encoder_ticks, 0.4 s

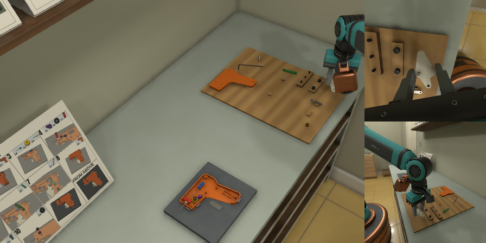R joints 28 6 104 0 71 -158, 621 -303 61, -1 0 -100, -77 -64 0, 37. Camera -65 717 1060, 60 -34 -73, -53 -85 -4
2371,2111,3230,2048,2853,251,37

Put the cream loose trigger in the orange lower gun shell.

2268,2028,3303,2050,2859,595,36
